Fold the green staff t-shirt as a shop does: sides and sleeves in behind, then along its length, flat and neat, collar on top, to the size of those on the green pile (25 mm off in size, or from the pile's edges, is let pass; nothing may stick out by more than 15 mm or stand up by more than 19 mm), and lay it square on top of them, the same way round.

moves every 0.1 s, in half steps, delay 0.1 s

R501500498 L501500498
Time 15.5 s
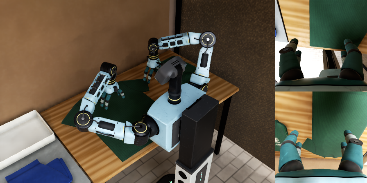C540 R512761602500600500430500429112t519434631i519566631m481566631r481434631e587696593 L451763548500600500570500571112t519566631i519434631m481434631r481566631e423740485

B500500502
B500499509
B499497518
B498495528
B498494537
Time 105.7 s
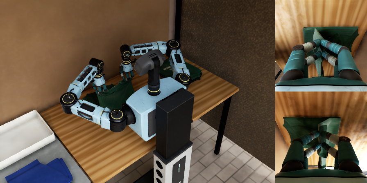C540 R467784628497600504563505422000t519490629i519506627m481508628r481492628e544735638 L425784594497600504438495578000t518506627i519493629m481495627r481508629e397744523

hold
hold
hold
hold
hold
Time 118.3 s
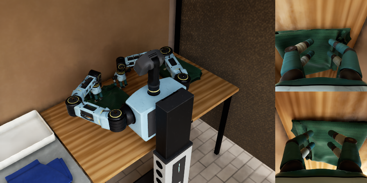C540 R455814643486598517561522424034t519474631i519525631m481525631r481474631e537748639 L415814610487598517439478576036t519526631i519474631m481474631r481525631e399757529

R553514430500500500500i500498500m500498500r500501500 L556514433500500500500t500499500e484498467
R551514435502500501500i500501500m500501500 L552514438500500500500m500501500
R548516438t500501500i500499500m500498500r500501500 L550516441502500501500i500501500r500499500
R542516444502500501500i500501500m500501500 L546516446t500499500m500501500
R538516449i500499500m500499500 L542518451502500501500
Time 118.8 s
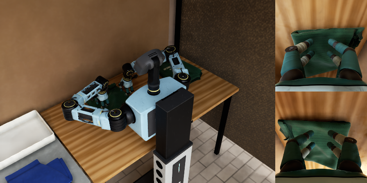C540 R465817631486597518560523424033t519475631i519524631m481524631r481475631e545747640 L424817599485597518439477576034t519525631i519475631m481475631r481525631e396757522

R535518456502500501500t500501500 L537518457i500501500m500501500
R531518461 L532518462502500501500m500501500
R529522465502500501500 L529522465
R525526468 L525526468
R522530470 L522530470500500500500
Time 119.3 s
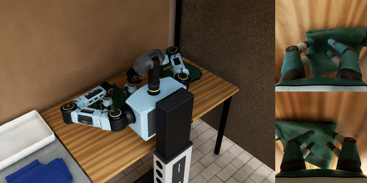C540 R471822623485597520560525424031t519476631i519524631m481524631r481475631e548749641 L431822591485597520439475575032t519524631i519476631m481476631r481524631e395759519

R520532474502500501500 L520532474502500501500
R516534479 L516534479
R514532482 L512532483
R507528490 L507528490
R504524495 L504524495
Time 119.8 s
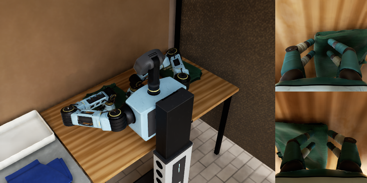C540 R474828619484597521560526424031t519476631i519524631m481524631r481476631e548752641 L434829587484597520439474575032t519524631i519476631m481476631r481524631e395762518

R501522498e496506500 L503520497
R501518498e497504501 L501520498
R501516498e496502500 L501516498e502502505
R503514499 L501514498
R501512498 L501512498
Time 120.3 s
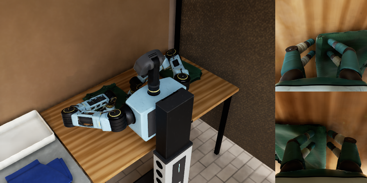C540 R474833619484597520560526424031t519476631i519524631m481524631r481476631e547754641 L434833587484597520439474575032t519524631i519476631m481476631r481524631e395764518

R501510498 L501512498
R501506498
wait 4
R500500500
L500500500t500499500i500501500m500501500r500499500
Rt500505499i500493498m500493498r500507498 L499500502t500494498i500508498m500508498r500492498
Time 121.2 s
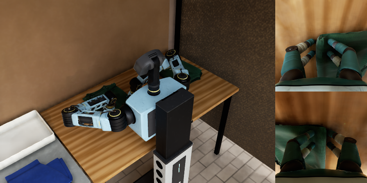C540 R474834619484597520560526424031t519476631i519524631m481524631r481476631e546754641 L434834587484597520439474575032t519524631i519476631m481476631r481524631e396764518

R499498502t500510497i500485495m500485495r500515496 Lt500489497i500516495m500516495r500483495
Rt500517494i500475490m500474490r500525490 L499500502t500482494i500526490m500526490r500473490
R499498502t500521491i500469485m500469485r500531485 Lt500480492i500529486m500529486r500470485
Rt500516494i500477489m500477489r500524489 L500498500t500485494i500521490m500522490r500477489
R498498499t500513495i500485493m500483492r500520491 L500498500t500489496i500515493m500516493r500482492
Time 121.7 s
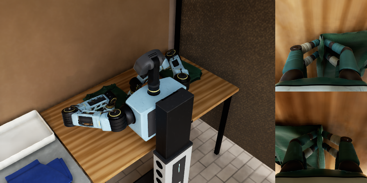C540 R474834620484597520560526424004t519487628i519507626m481508626r481487628e546754641 L434834588484597520439474575005t519512628i519491627m481490627r481511628e396764519

R497498501t500512496i500487495m500486494r500519492 L497500501t500491498i500513495m500514495r500484494
Rt500514494i500484492m500482491r500522489 Lt500489496i500516493m500516492r500481491
R499500502i500482491 L497500501t500488495i500518491m500518491r500480490
R499500502t500517492i500478487m500477487r500526485 Lt500486494i500521489m500522489r500477488
R499500502t500519491i500476486m500475485r500529483 L497500501t500485493i500522488m500523488r500476487
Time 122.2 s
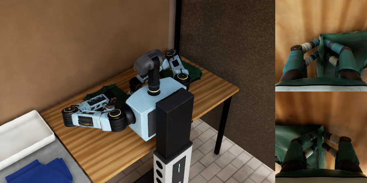C540 R473834620484597520560526424003t518488628i519507627m481508627r481488629e546754641 L434834588484597520439474575005t519512629i519491628m481490628r481511629e396764519

Rt500521490i500473483m500472482r500532480 Lt500482491i500527484m500527484r500471483
R499498502t500522488i500471481m500470480r500534478 L497500501t500478488i500531479m500531478r500467477
Ri500471480r500534477 L497500501i500532478m500532477r500466476
R497498501t500523487m500469479 L498500504t500477487
R497500501
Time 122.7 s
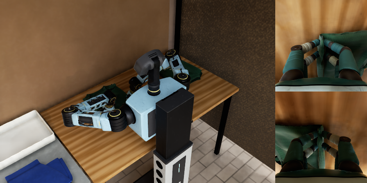C540 R473833621484597520560526424002t518488628i519507627m481508627r481488629e546754641 L433834589484597520439474575004t519511629i519491628m481491628r481510629e396764519

hold
R500500500i500471479
hold
hold
hold
hold
hold
Rr500535476
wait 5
R500500500
hold
R500502500
hold
hold
hold
R499490502 L498492499
R499482502 L497482501
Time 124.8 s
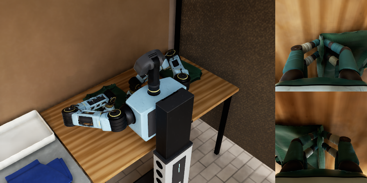C540 R473834621484597520560526424002t518488628i519507627m481508627r481488629e546754641 L433834589484597520439474575004t519511628i519491628m481491628r481510629e396764519

R499474502498500499500 L497474503498500499500
R499470502 L499470502r500466476
R499466502496500498500 L499466502496500498500
R500464500 L500464500
R500462500497500497500 L500462500
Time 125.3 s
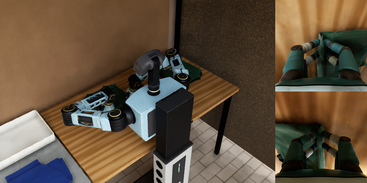C540 R472828621485597519560524424002t518488628i519507627m481508627r481488629e547751641 L433828590485597519439476576004t519511628i519491628m481491628r481510629e395761519

R500460500 L500460500498500499500
R501456498497500497500 L501456498496500498500
R501454498 L502454496497500497500
R502450496496500498500 L503450497495500496500
R504446495496500498500e508472497 L504446495
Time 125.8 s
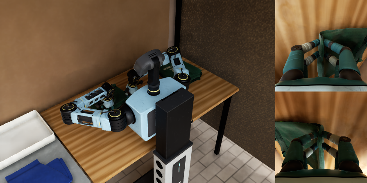C540 R472819622487598517561522424002t518488628i519507627m481508627r481488629e548748641 L433819589487598517439478576004t519511628i519491628m481491628r481510629e395758519

R504442495495500496500e505476498 L504442495495502498500e499472502
R505440494e503472497 L505440494e503470499
R505438494495500496500e502476496 L505436494497500497500
R506436492e504472495 L506436492497500497500
R506434492495500496500 L506434492495500496500
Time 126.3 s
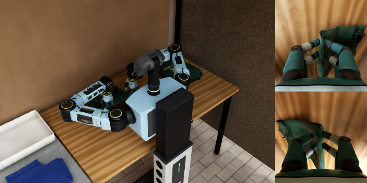C540 R473807621489598514561518423002t518489628i519507627m481508627r481488629e550742640 L433807589489598515439482577004t519511628i519491628m481491628r481510629e395752518

R507432490 L506432492495500498500
R507432490495500496500 L508432493495500498500
R507432490 L509432491
R509432491495500496500 L509432491497500497500
R509434491 L507432490497500497500
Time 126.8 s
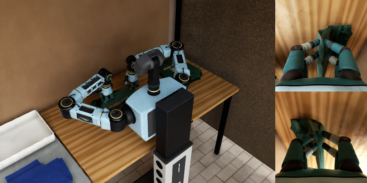C540 R474791619491599512561515422002t518489628i519507627m481508627r481488629e551736639 L435791587491599512438485577004t519511628i519491628m481491628r481510629e395746519

R509434491495500496500 L507434490495500496500
R507436490i500470479 L507438490495500498500
R507438490497500497500 L509440489
R508440488496500498500 L509442489496500498500
R510442487496500498500 L510440487
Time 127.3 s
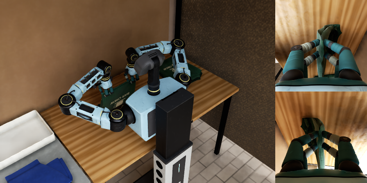C540 R476779617493599509562512422002t518489628i519507627m481508627r481488629e551732637 L436779585493599509438488578004t519511628i519491628m481491628r481510629e397741520

R511442485e500474489 L510442487496500498500e509460500
R511444485497498497500 L511442485e510452492
R512444483 L512442483497500497500e511452490
R514444482 L513442482e511456490
R514444482498500499500 L513444482497500497500e513456490
